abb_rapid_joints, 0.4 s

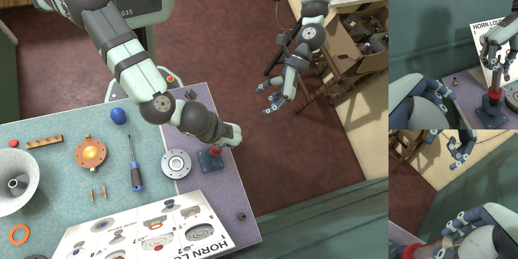R joints 126 -16 5 58 -41 -32 -19, 587 84 210, 2 2 -100, 35 94 2, 18, tips 14 22 104, 20 51 105, 5 55 105, -9 37 46. L joints 151 34 -11 103 -32 -23 -7, 525 235 228, -9 -66 -75, -99 14 0, 36, tips 13 -6 104, 13 -72 105, 5 -37 62, -8 -34 55. Torso joints 679. Base. Camera 713 -120 807, -28 22 -93, 38 92 10
T_ROB_R: MoveAbsJ [126.4,-16.2,5.1,58.3,-41.4,-31.6,-19.2], vmax, fine, tool0;
T_ROB_R: g_MoveTo 17.8;
T_ROB_R: Set_thumb [14.0,22.3,104.3];
T_ROB_R: Set_index [20.3,50.6,105.2];
T_ROB_R: Set_middle [4.8,54.8,104.8];
T_ROB_R: Set_ring [-8.7,36.8,46.4];
T_ROB_L: MoveAbsJ [150.7,33.5,-10.6,103.4,-32.2,-22.6,-6.6], vmax, fine, tool0;
T_ROB_L: g_MoveTo 35.7;
T_ROB_L: Set_thumb [12.5,-6.1,104.2];
T_ROB_L: Set_index [12.5,-71.9,105.2];
T_ROB_L: Set_middle [5.5,-36.9,62.3];
T_ROB_L: Set_ring [-8.1,-33.8,55.1];
Set_torso [678.6];
Set_base [0.0,0.0,0.0];

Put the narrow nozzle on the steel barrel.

T_ROB_R: MoveAbsJ [126.4,-16.1,5.1,58.3,-41.4,-31.6,-19.2], vmax, fine, tool0;
T_ROB_R: g_MoveTo 21.2;
T_ROB_R: Set_thumb [14.9,20.3,104.4];
T_ROB_R: Set_index [20.6,53.7,105.4];
T_ROB_R: Set_middle [4.6,56.8,105.0];
T_ROB_L: g_MoveTo 35.6;
T_ROB_L: Set_thumb [12.4,-6.2,104.2];
T_ROB_L: Set_index [13.3,-72.1,105.2];
T_ROB_L: Set_middle [5.5,-36.9,61.8];
T_ROB_L: Set_ring [-8.1,-33.8,54.9];
Set_base [-0.2,0.0,0.0];
